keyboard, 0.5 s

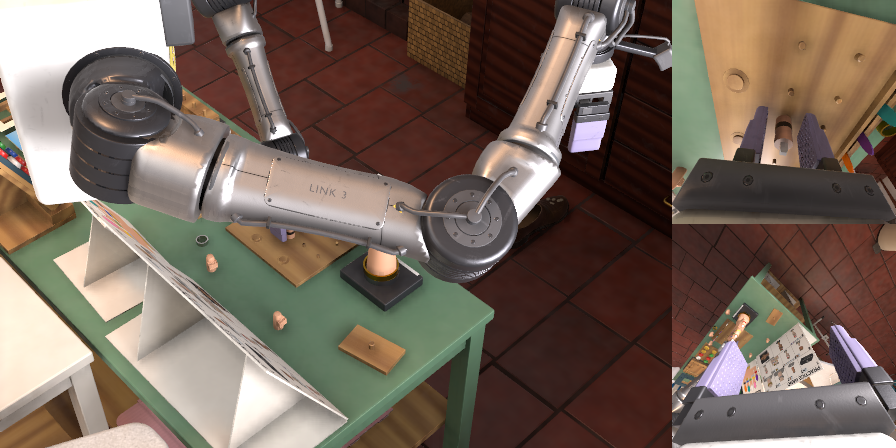R 290 791 1013, 0 100 0, 14 0 -99, 94. L -112 1320 1363, -1 100 0, 74 0 68, 36. Camera 1350, -1 69 72, 100 2 0

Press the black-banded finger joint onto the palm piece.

L> x36
